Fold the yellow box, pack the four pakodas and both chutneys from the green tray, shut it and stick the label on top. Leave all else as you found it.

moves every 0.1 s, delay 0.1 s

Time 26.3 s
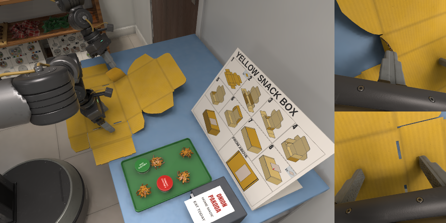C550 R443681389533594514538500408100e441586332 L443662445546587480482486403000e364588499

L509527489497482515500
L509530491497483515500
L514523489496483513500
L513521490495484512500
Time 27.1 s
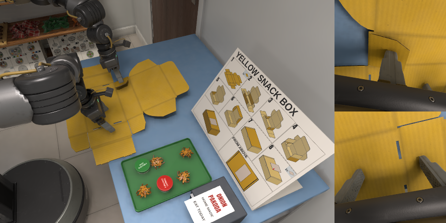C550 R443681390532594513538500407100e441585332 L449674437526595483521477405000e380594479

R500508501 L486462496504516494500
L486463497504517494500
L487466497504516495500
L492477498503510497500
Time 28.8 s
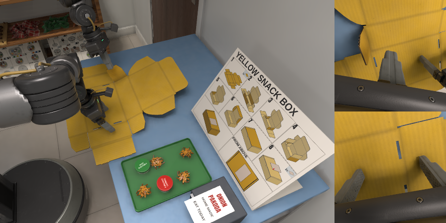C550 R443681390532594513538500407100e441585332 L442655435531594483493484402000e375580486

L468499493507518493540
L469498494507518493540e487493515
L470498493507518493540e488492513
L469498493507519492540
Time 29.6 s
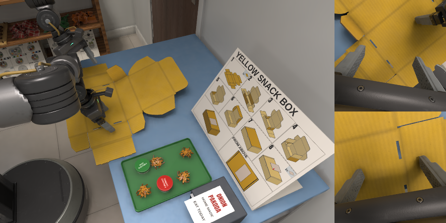C550 R443681390532594513538500407100e441585332 L418653430541590483449508415094e366577496

L476507489507517491500
L480512487508517490500
L485518485508516490500
L487522484507515489500
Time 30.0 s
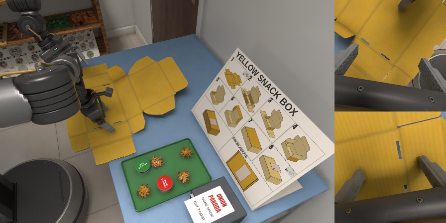C550 R443681390532594513538500407100e441585332 L408655426548586482432523431109e366579497

L489526482507515488500
L491527481507515488500e510537489
Re499502503 L491528480508515488500e508543489
L491528481507514488500e497550494
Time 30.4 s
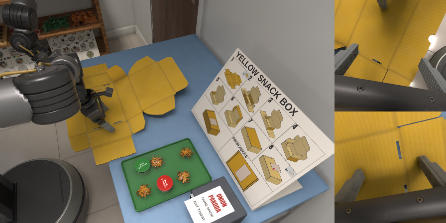C550 R443681390532594513538500407100e441585332 L403665418557579479424541449109e370592493

L492529483506513489500e480567506
L495531488505510491500e458581516
L507531496503507494500e441582520
L521529506e442564517
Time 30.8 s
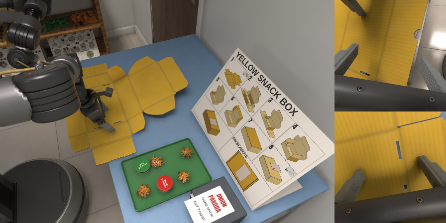C550 R443681390532594513538500407100e441584333 L400676411564573475424556468109e364616493

L524512510500500502500e479521508
L518488508499499506500e520472498
L512474504498498511500e542445491
L509478504499497515500e541442489
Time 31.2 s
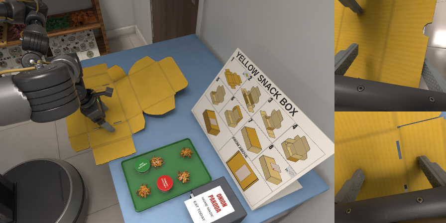C550 R443681390532594513538500407100e441584332 L406680413563574475423556470109e356626496

L511483506500496518500
L514488507501496520500
L515493505500496521500
R499508499 L516497504500496522500
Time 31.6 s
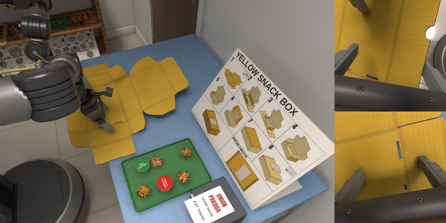C550 R443681390533593513537500407100e441585333 L409674415546586476413537467110e369606492

L516501504500497521500
L517503505501497521500
L518509509502497519500e517481480
L519518514504497518500e518482476
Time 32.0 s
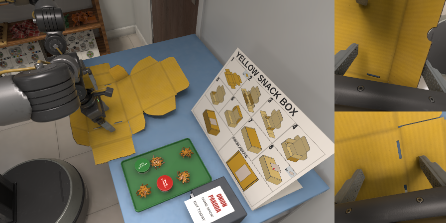C550 R443681390533593513536500407100e441585333 L413673417519595477407510466110e375599486

L517518515505498512500e515487479
L511512510e508495488
hold
hold
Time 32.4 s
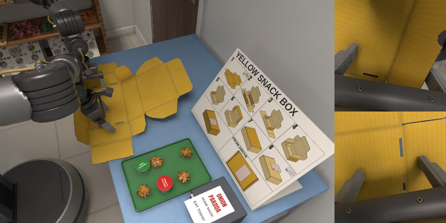C550 R444681390533593513536500407100e441584333 L418678421501598481407494465110e381594479

R498508500
hold
L504501503
L509501505500502500500
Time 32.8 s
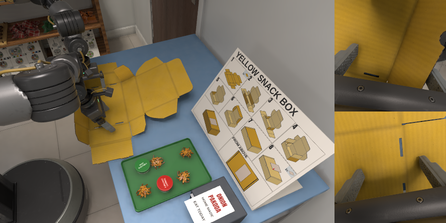C550 R444681390533593513536500407100e441585333 L418678421502598482407495464110e380594479

L515502507500505500500
L518502508500508500500
L517501508500507500500
L512500505500505500500
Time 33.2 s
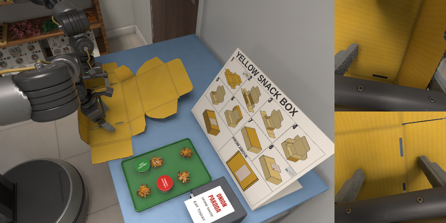C550 R444681390533593513536500407100e441585333 L422679423500598482404495472110e381593478

hold
L503501502
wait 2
L502503501
L501507501500500498500
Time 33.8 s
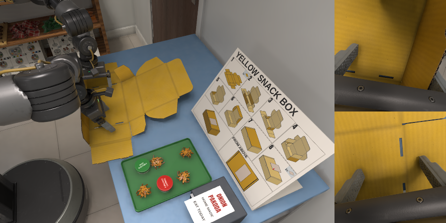C550 R444681390533593513536500407100e441584333 L424678423500598482403495475110e382593476

L501511501501500497500
L500512501501500496500
L501507501500500501500
L502502501498500508500
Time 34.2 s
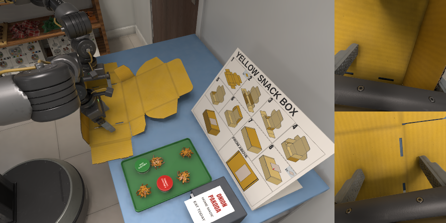C550 R444681390533593513536500407100e441585333 L424681423503598483403499475110e382594477

L502499501497500514500
L502498501496499516500
L502500501496499514500e511495480
L502502501
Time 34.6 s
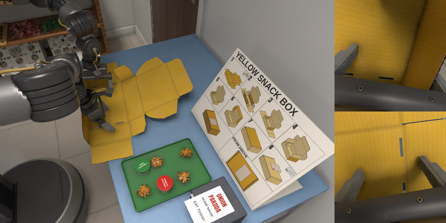C550 R444681390533593513536500407100e441585333 L424679424490597480404485475109e385592471

hold
hold
R493488492499499502460
R490470486500497501460
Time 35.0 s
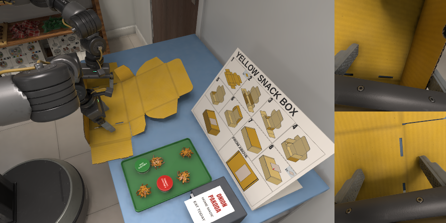C550 R444681390534593513537500407100e441585333 L424679424487597478405482475109e385592470

R500464484502493498460
R511474486504487496460
R521486487505483495460
R526490488506481494460
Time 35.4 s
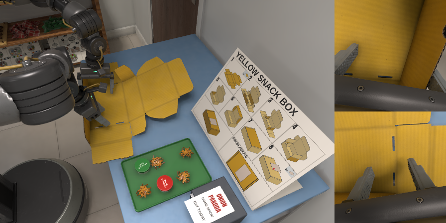C550 R443670384534592518545501411055e442577324 L424679424487597478405482475109e385592470

R527492488506481493460
R526491488507481493500
R526491488507481494500
R527490489506481494500e492508446
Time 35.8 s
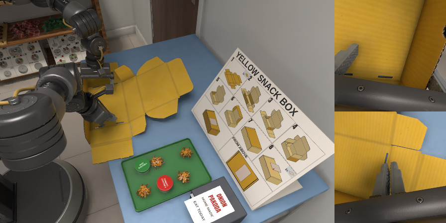C550 R453666380535587535566503425000e443579302 L424679424487597478405482475109e385591470

R527491490506481493500e491508454
R527492491507481493500e490509458
R526495492507481494500e490510464
R525499495507481495500
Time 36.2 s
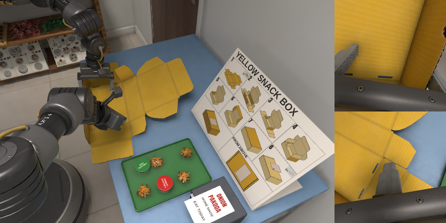C550 R463662376532580550583502445000e440582283 L424679424487597478405482475109e385592470

R522503499507480496500
R521505503508480497500
R520508505508480499500
R520510507508480499500
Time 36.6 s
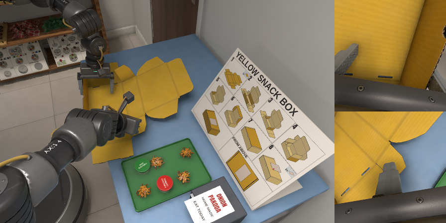C550 R471662375520573565595501469000e438587275 L424679424487597479405482475109e385592470

R519512508507480499500
R518513508507481499500
R518513508507481499500
R518514508508481500500
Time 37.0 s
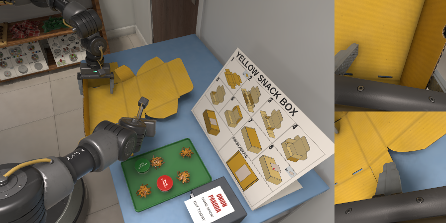C550 R478666378502566575600502495000e440593281 L424679424487597479405482475109e385592470

R516519509508483500500
R512524510507486500500
R505525516506492500500
R499521523506497500500
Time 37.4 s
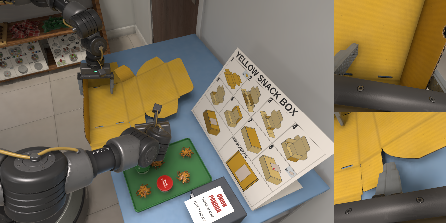C550 R484673381484558580598501519000e442602294 L424679424487597479405482475109e385592470

R494514531506500501500
R494504533506501501500
R497489526510503502500
R501476515515503503500
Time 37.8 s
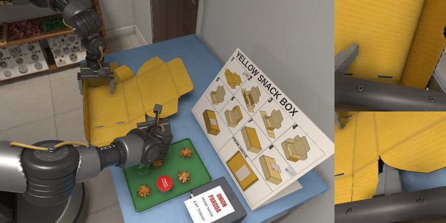C550 R482678391481552584598500522000e441611303 L425679424487597479405482475109e385591470

R495466508516497504500 L498505499
R490462502513490503500
R481461498509484502500
R475464494507482502500
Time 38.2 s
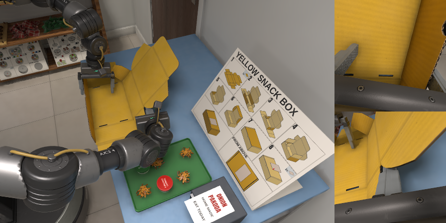C550 R480667395476535591597500525000e441613300 L425678424488597479405482474110e385591470

R469469492505484502500
R467473491505486502500
R466478491504490502500
R468484492503492502500 L497508499497500504500
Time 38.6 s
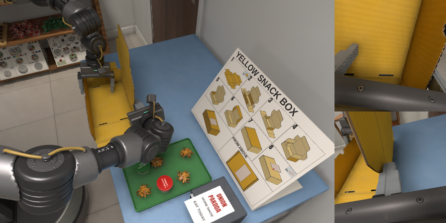C550 R469656392457527586589500545000e441607297 L425678424488597479405483475109e385591471

R479492494502496502500 L499505500491499501500
L499504500484497499500
L499504501480496498500
R500502502 L499504502478495498500
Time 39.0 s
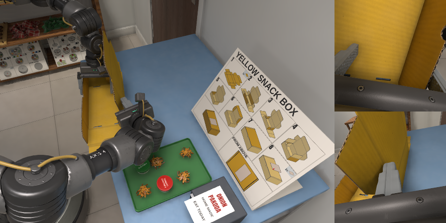C550 R460651389451524584586499550000e441605291 L425679424490595470405482476109e382594476

L499504502478495499500
L500504502480496499500
L499505502487497500500
L499505502
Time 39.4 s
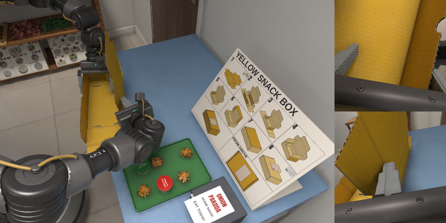C550 R460651389451523584586500551000e441605291 L425678424499583444405482476109e372602489

hold
hold
R507502487497507500500
R513504473496514499500
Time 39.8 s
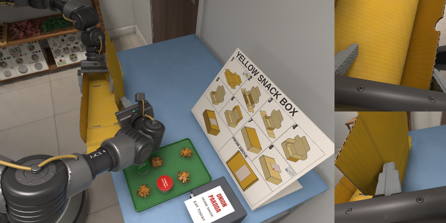C550 R460651389451523584586500551000e441605291 L425678424501580440405482476109e370604491

R517504462495518498500
R516504462495518498500
R514506467493518498500
R512510475492516498500
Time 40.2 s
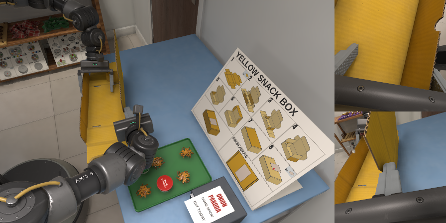C550 R466652377470530591595501531000e437602275 L425678424500580440405483476109e370604491

R509514483489513498500 L499505501
R507518491485510499500
R504520497483509499500
R503523499482508499500
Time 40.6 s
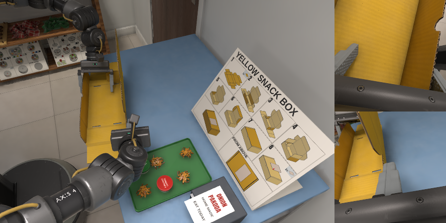C550 R469657369488543589599501513000e433598266 L425678424500580440405483476109e370604491

R502524500482508499500
R502522500483507499500
R502514501488504499500
hold
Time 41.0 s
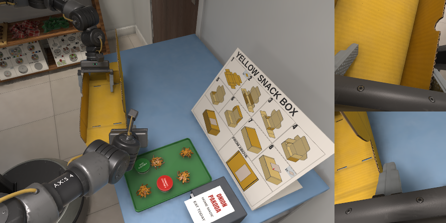C550 R470667369499565576600501501000e436594270 L425678424500580440405483476109e370604491

hold
hold
hold
R500507515498500500500
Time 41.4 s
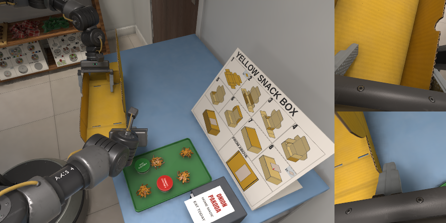C550 R470667369499567574600500501000e436593271 L425678424500580440405483476109e370604491

R497513527496500500500e510500526
R489514523496504500500
R482509507497510500500
R475505496496515501500
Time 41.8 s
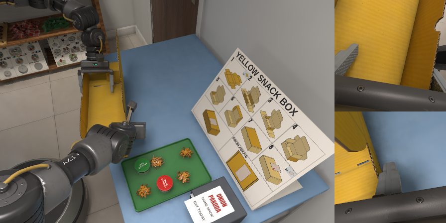C550 R467671376502570572600500498000e439593277 L425678424501580440405483476109e370604491

R475502496495517501500 L499505500
R476501501494518501500
R477501504493519502500
R479501508494519503500
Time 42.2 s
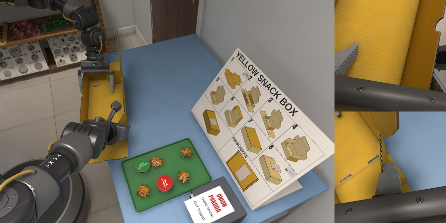C550 R458672375517574565597500474000e437594274 L425678424501580441405483475109e370604491

R481501511494519503500
R484501513495519502500
R487500515496519502500e513490542
R491500515498520501500e511488547
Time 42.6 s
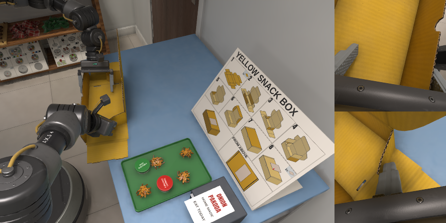C550 R450672379531579553586500450000e440592283 L425678424501580441405483475109e370604491

R494500515498520501500
R496500515499520501500
R498501515499520501500
R499501514500520500500
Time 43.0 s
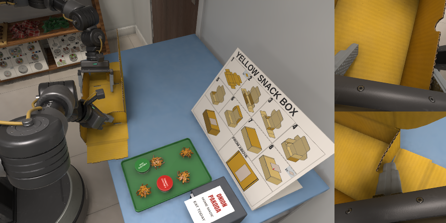C550 R447672384542580542570501428000e444588302 L425678424501580441405483475109e370604491

R500501515499520500500
R503501515500520500500
R505501516500521499500
R506500515500521498500e486488558
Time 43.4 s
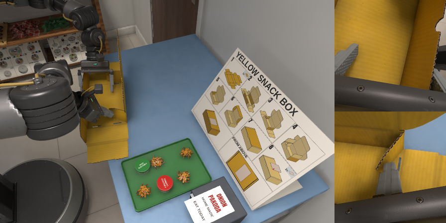C550 R448672389552580529548501412000e443585323 L425678424501580441405483475109e370604491

R508500516500520498500e483484558
R516500519500518498500e482482549
R521497520500515500500e484484538
R508483507499509503500e491476514
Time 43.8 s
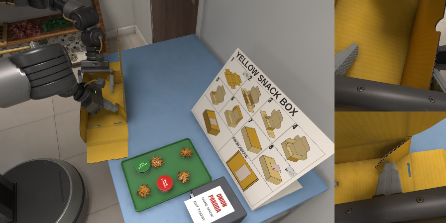C550 R452672396560578515524500403000e437580344 L425678424501580441405483475109e370604491

R489467491499504507500e494458496
R473465476500500512500e500454476
R466473469502499516500e505463461
R463482465503499519500
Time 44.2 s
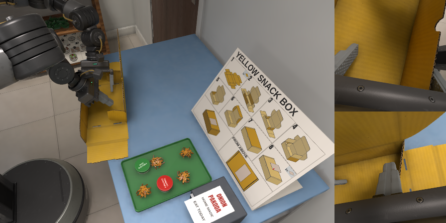C550 R446660392552585512519502402000e434566344 L425678424501580441405483475110e370604491

R461486465504499520500
R463493466504498518500
R465499468504498516500
R466505470503498514500
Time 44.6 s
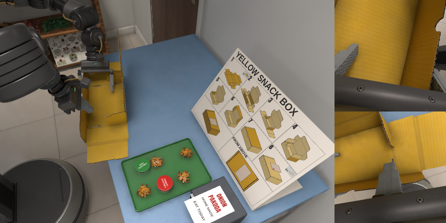C550 R432656378531594518519512403000e438560325 L425678424501580441405483475109e370604491

R467508473503498513500
R470512475503498512500
R477516480503499511500
R488527489
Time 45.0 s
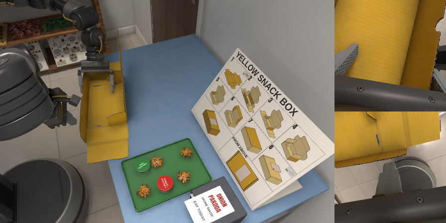C550 R420659368515596522518519404000e441564310 L425678424501580441405483475109e370604491

R499536499
R510535504
R520527506500500499500
R529514508500500497500
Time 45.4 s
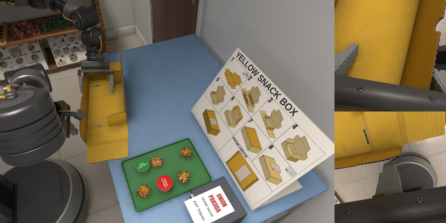C550 R420671367511597523518521404000e443576306 L425678424501580441405483475109e370604491

R535506512499501495500
R534500522497501493500
R528500531494501493500
R517500537490500497500
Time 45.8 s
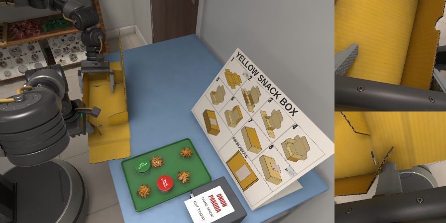C550 R432673373517596520518517403000e444579308 L425678424501581441405483475110e370604491

R507500538487500502500
R493499536488499508500
R481498533490499512500e488490548
R474499524494500513500e490493534
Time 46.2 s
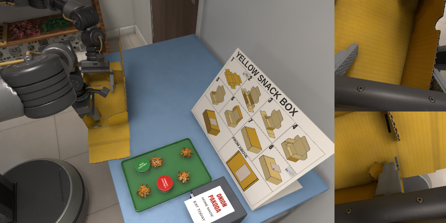C550 R433673387513599505519503402000e441577330 L425678424501581441405483475110e370604491

R474497515497500509500
R486482505502500500500
R499466496507500490500
R506460486510501486500
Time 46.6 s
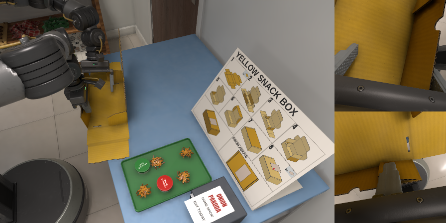C550 R425669392506600503519502402000e438574339 L425678424501580441405483476110e370604491

R505467475510502486500
R504482462511502489500
R502495452511501492500e508497444
R500504445512501494500e508507435
